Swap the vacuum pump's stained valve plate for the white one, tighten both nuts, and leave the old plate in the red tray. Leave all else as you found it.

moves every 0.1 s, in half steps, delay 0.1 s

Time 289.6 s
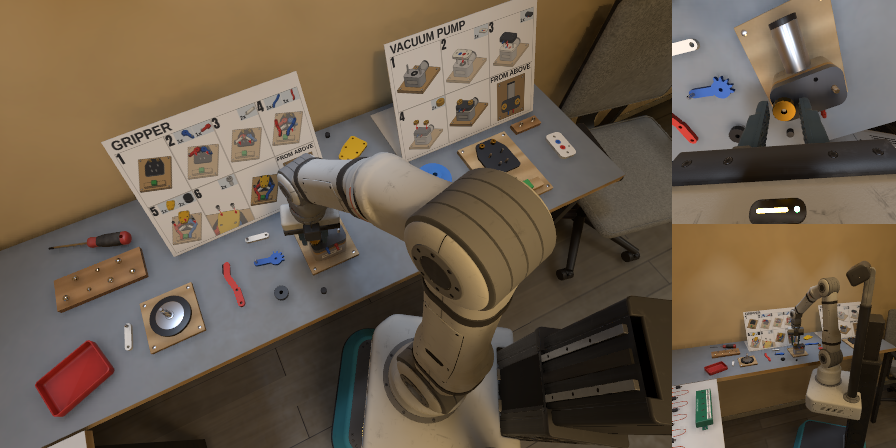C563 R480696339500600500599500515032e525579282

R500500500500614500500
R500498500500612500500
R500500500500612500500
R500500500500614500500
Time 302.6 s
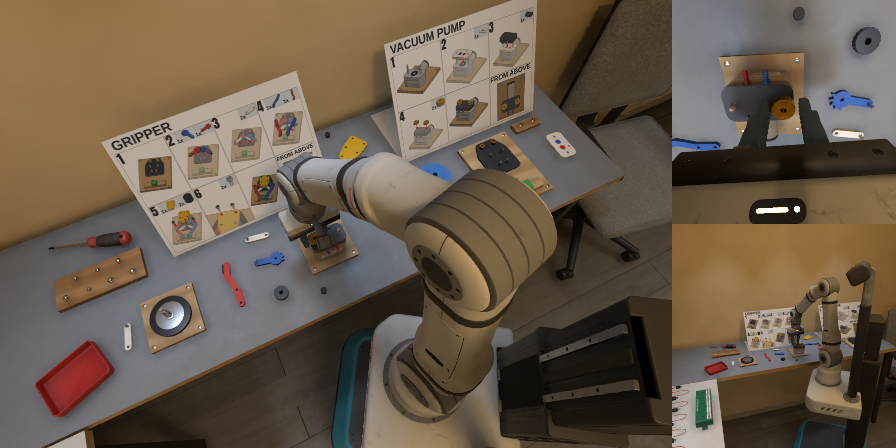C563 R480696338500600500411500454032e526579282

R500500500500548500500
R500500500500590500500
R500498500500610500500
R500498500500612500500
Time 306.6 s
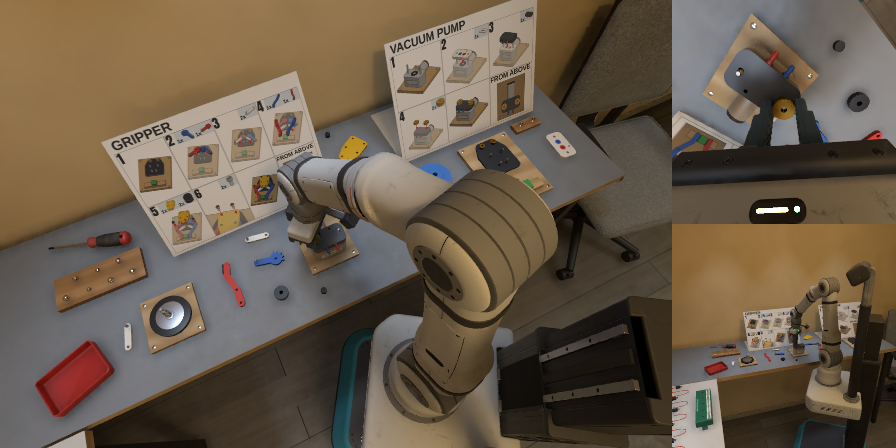C563 R480696338500600499475499403024e526579282

R501500502500386500500
R501500502501386502500
R501500502501386502500
R501500502500388500500
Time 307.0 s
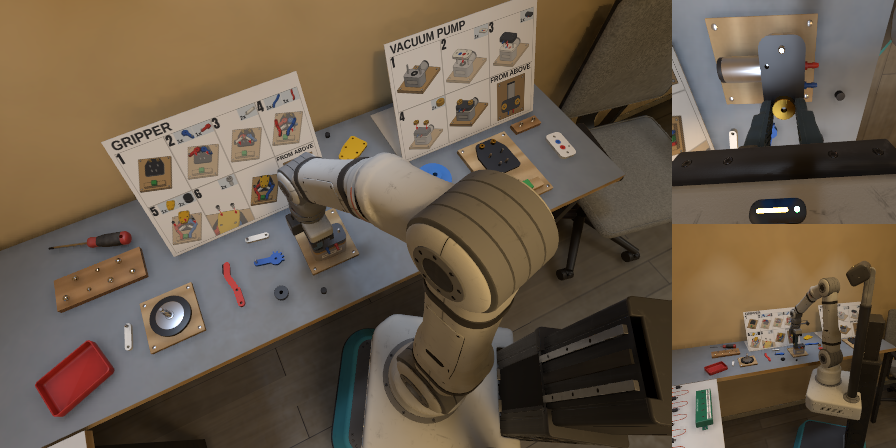C563 R480696338500600499556500417024e526579282

R501500502502388499500
R501500502502386499500
R500500503500386500500
R500500503500386500500
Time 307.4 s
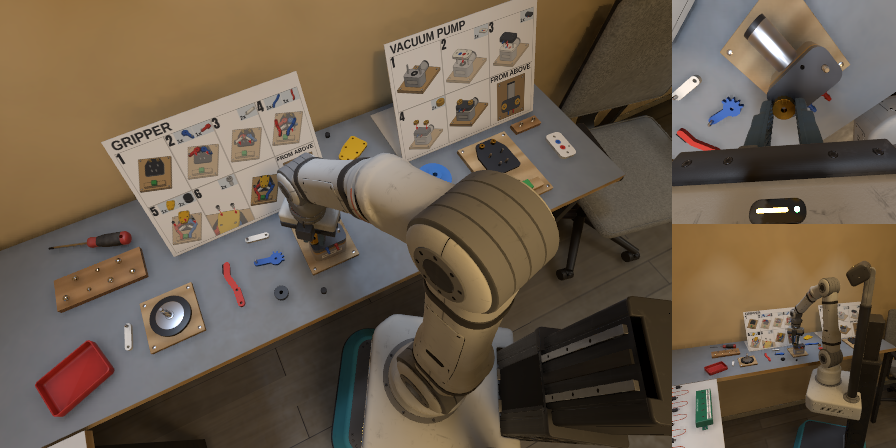C563 R480696338500600500599499486024e526579282

R500498503501386502500
R500498503501386502500
R500498503501388502500
R498498501501386502500
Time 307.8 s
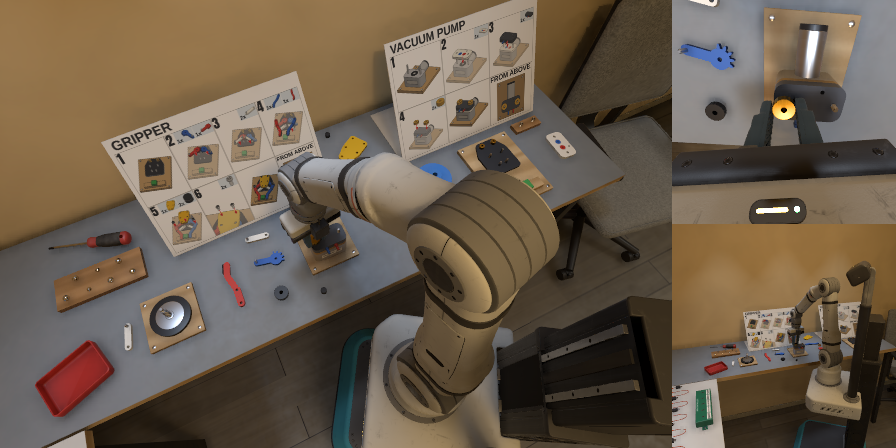C563 R480696338500600500577500564024e526579282

R498498501501386502500
R498498501500386500500
R498498501500388500500
R498498501501388502500
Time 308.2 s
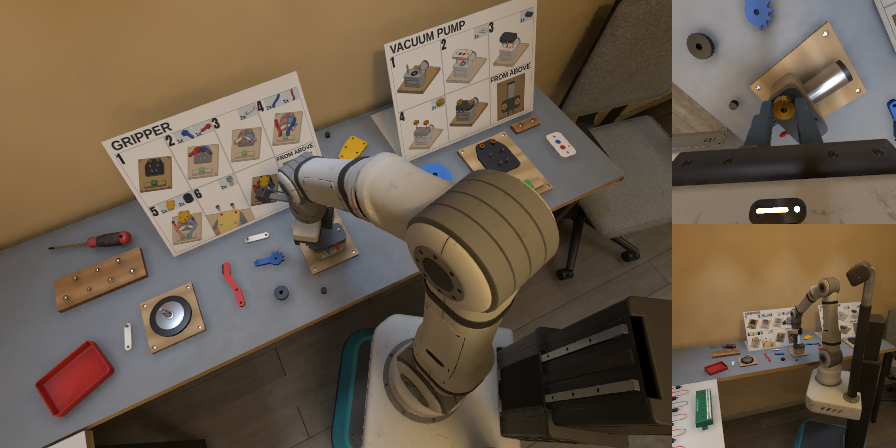C563 R480696339500600500504500600024e526579282

R497498500501386502500
R497498500501386502500
R497498500500386500500
R497498500500386500500
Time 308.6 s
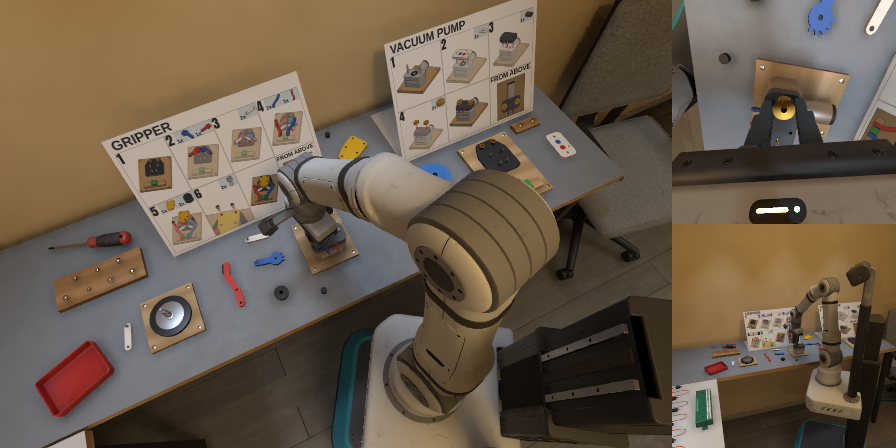C563 R480696339500600500429500570024e526579282

R498498501501386502500
R498498501501388502500
R498498501500388500500
R498498501500394500500
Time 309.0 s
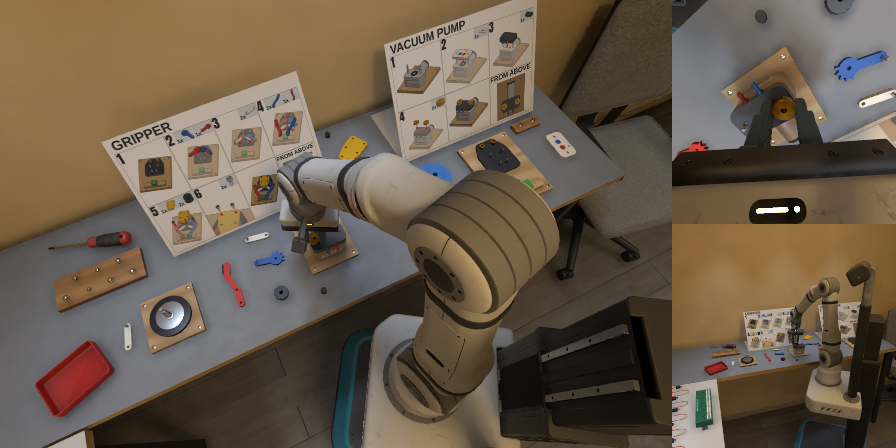C563 R480695338500600500400500494024e526579282

R500498500501432502500
R500498500501474502500
hold
hold
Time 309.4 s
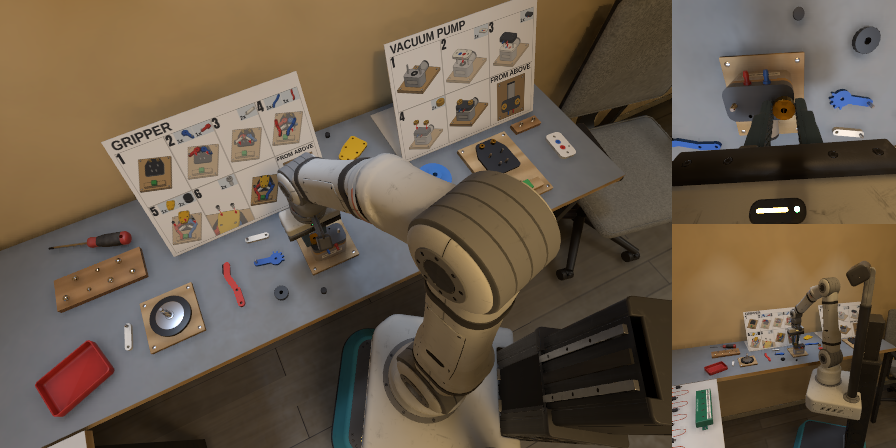C563 R480695338499600500411500455024e526579282

R500498500500500500514
R500498500500500500508
hold
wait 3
R500500500500508500500
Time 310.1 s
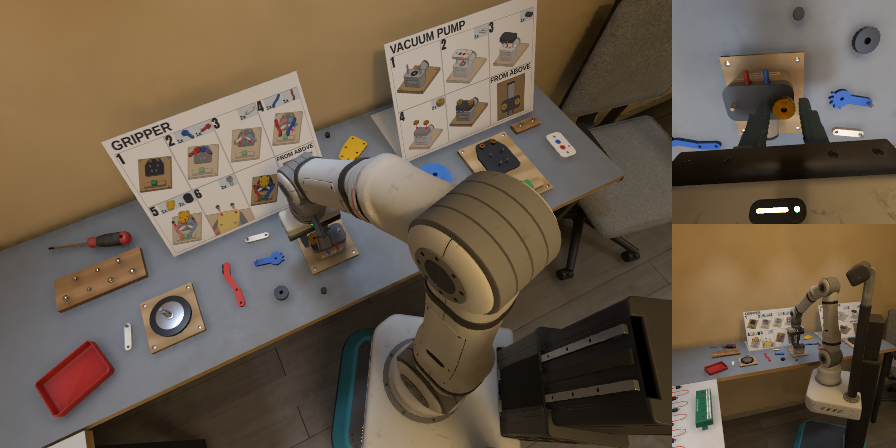C563 R480695338499600500411500455032e526579282

R500500500500548500500
R500500500498588501500
R500500500498608501500
R500500500499614498500
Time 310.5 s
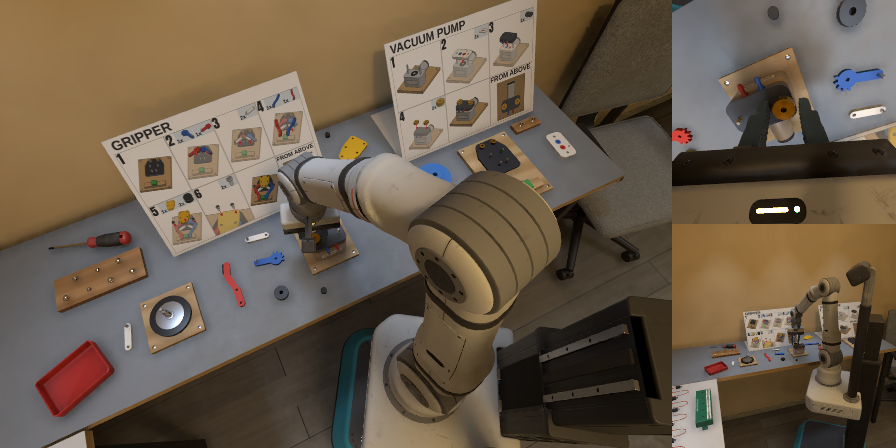C563 R480695338499600500400499496032e526579282

R500500500499614498500
R500500500500612500500
R500500500500614500500
R500500500500614500500
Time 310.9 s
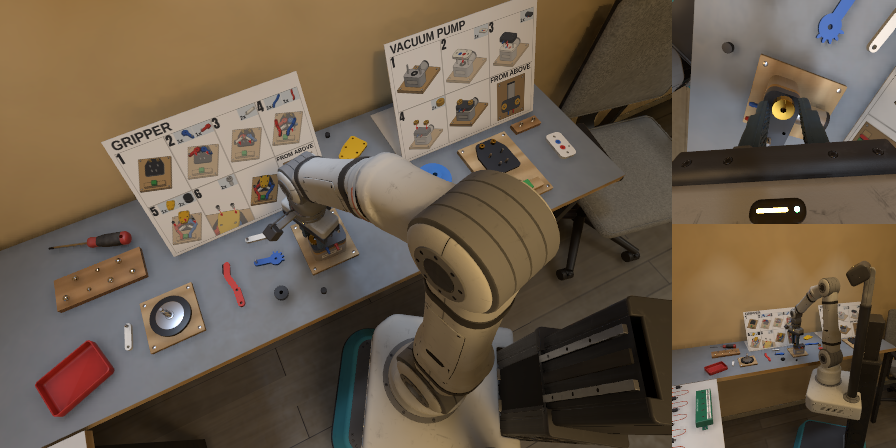C563 R480695339499600500430499572032e526579282

R500500500500614500500
R500500500500612500500
R500498500500612500500
R500500500499614498500
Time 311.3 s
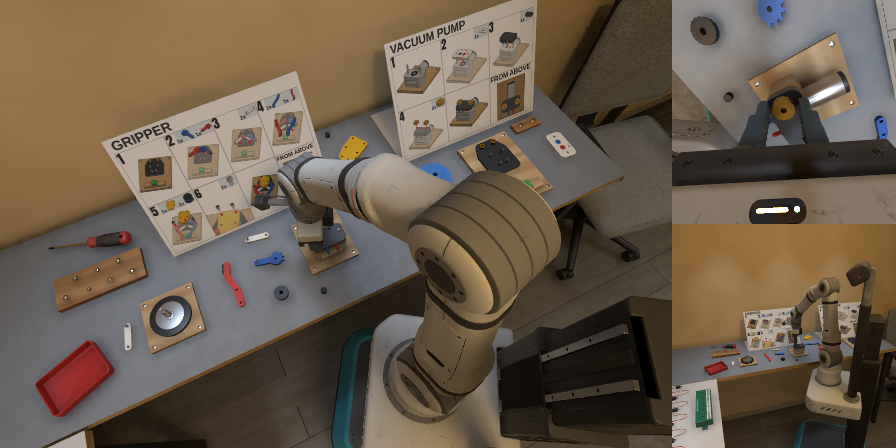C563 R480695339500600501507499600032e526579282

R500500500500614500500
R500500500500614500500
R500500500498614501500
R500500500498614501500
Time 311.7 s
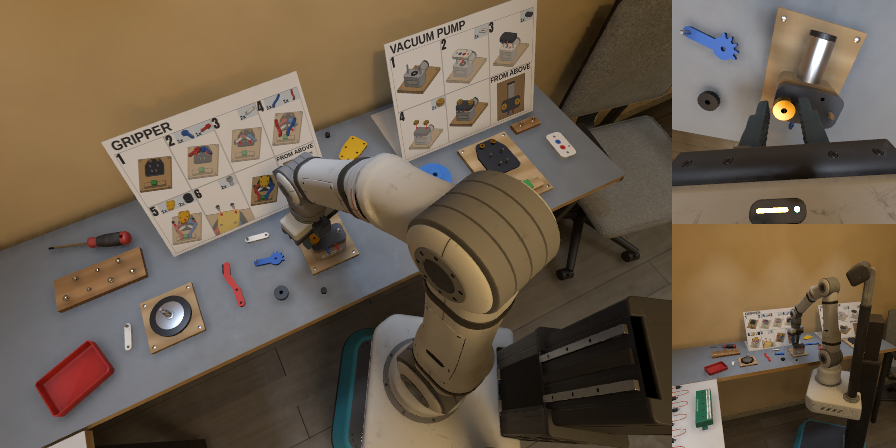C563 R480695339500600500579499562032e526579282

R500500500500612500500
R500498500500612500500
R500498500500614500500
R500500500500614500500
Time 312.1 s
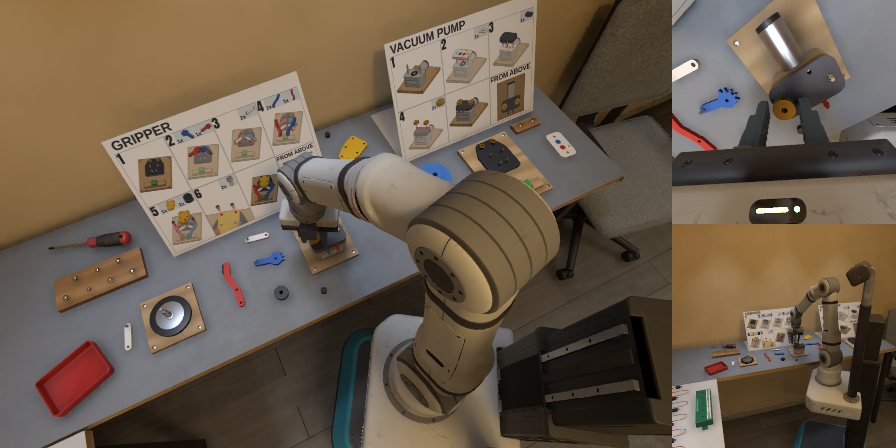C563 R480695339500600500599500483032e526579282

R500500500500614500500
R500500500500614500500
R500500500500612500500
R500500500500612500500
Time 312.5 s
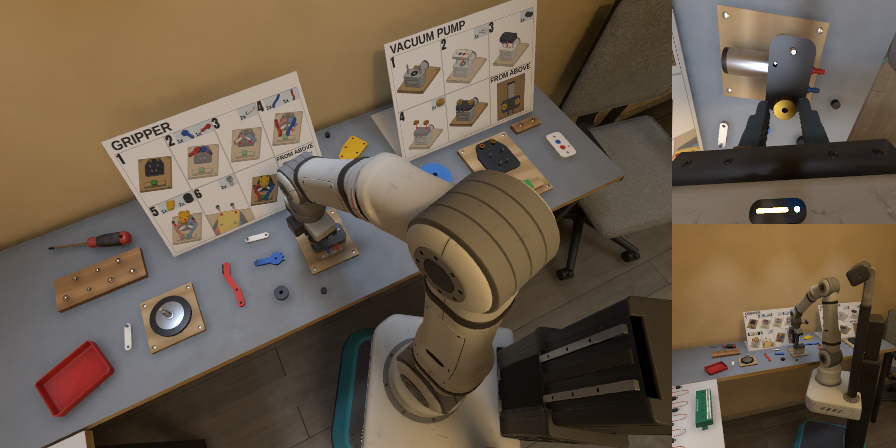C563 R480695338500600500553500415032e526579282

R500500500500614500500
R500500500500614500500
R500500500500614500500
R500498500500606500500
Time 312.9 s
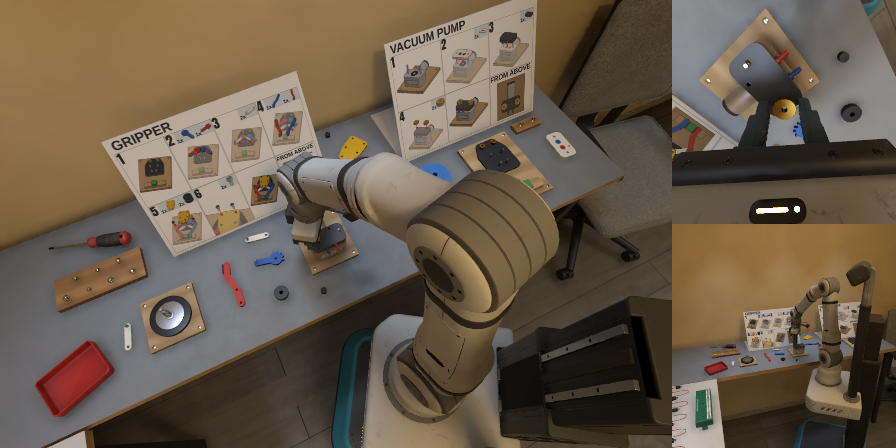C563 R480695338500600500473500404032e526579282

R500498500500566500500
R500500500500524500500
hold
R500500500500500500489
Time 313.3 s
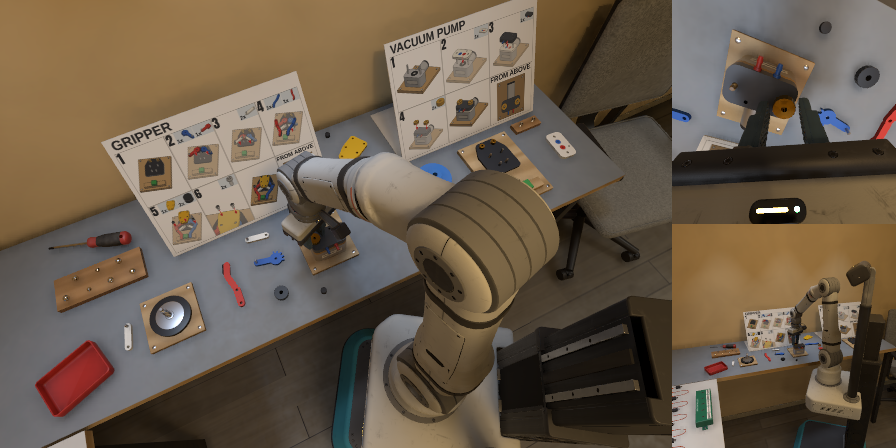C563 R480695338500600500437499422032e526579282

hold
hold
hold
R500500500500500500494
hold
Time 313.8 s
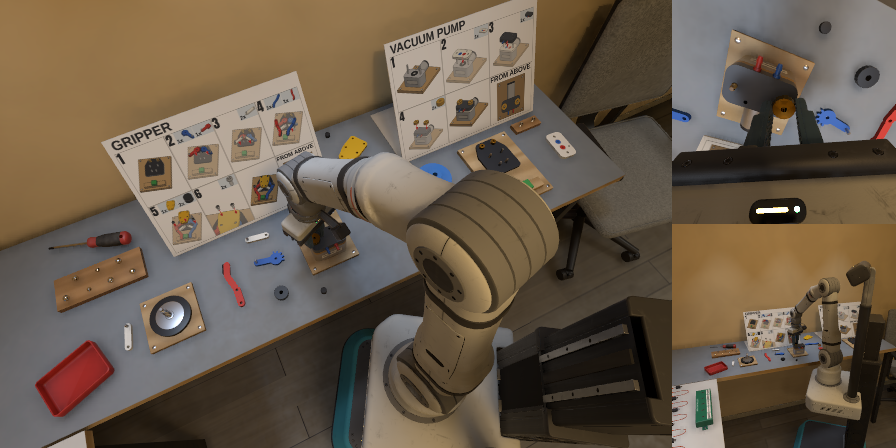C563 R480695338500600500437499422024e526579282

R500500500500492500500
R500500500500454500500
R500500500500414500500
R500500500500396500500
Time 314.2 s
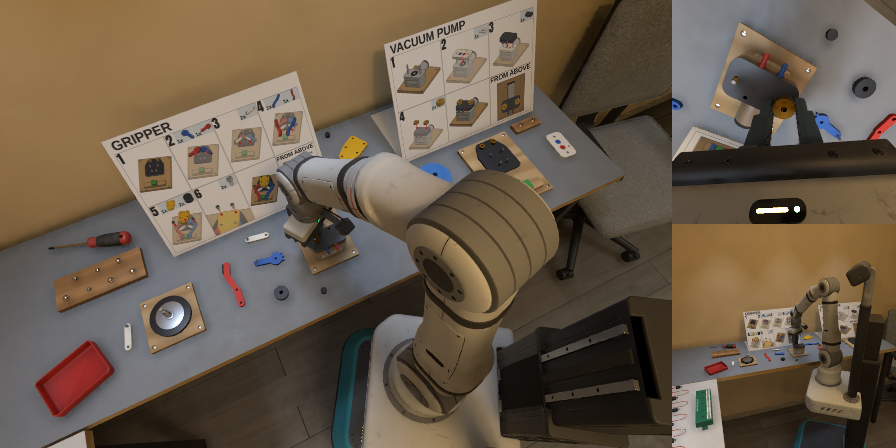C563 R480695338500600500456499410024e526579282

R500500500500392500500
R501500502500390500500
R501500502500390500500
R501500502500392500500
